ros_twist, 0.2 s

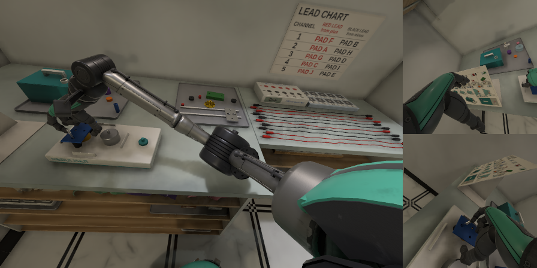R 603 70 879, 7 -1 -100, 50 87 3, 40, tips 15 9 117, 15 84 117, 6 44 71, -10 41 62, -22 39 56. L 590 287 1180, -1 0 -100, -100 -1 1, 96, tips 15 12 123, 21 -106 124, 4 -106 125, -13 -107 122, -28 -104 102. Base. Head -31 33. Camera 172 -45 1217, 58 -43 -69, -50 -86 11

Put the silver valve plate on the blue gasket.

right_twist: {linear: {x: -0.003, y: -0.006, z: 0.118}, angular: {x: 0.00, y: 0.00, z: 0.00}}
right_gripper: {position: 0.040}
right_thumb: {thumb_x: 0.000, thumb_y: 0.000, thumb_z: 0.000}
right_index: {index_x: 0.000, index_y: 0.000, index_z: 0.000}
right_middle: {middle_x: 0.000, middle_y: -0.001, middle_z: 0.005}
right_ring: {ring_x: 0.000, ring_y: 0.000, ring_z: 0.006}
right_little: {little_x: 0.000, little_y: 0.001, little_z: 0.007}
left_twist: {linear: {x: 0.000, y: 0.000, z: 0.000}, angular: {x: 0.00, y: 0.00, z: 0.00}}
left_gripper: {position: 0.096}
left_thumb: {thumb_x: 0.000, thumb_y: 0.000, thumb_z: 0.000}
left_index: {index_x: 0.000, index_y: 0.000, index_z: 0.000}
left_middle: {middle_x: 0.000, middle_y: 0.000, middle_z: 0.000}
left_ring: {ring_x: 0.000, ring_y: 0.000, ring_z: 0.000}
left_little: {little_x: 0.000, little_y: 0.000, little_z: 0.000}
cmd_vel: {linear: {x: 0.000, y: 0.000}, angular: {z: 0.00}}
head: {pan: 0.00, tilt: 0.00}
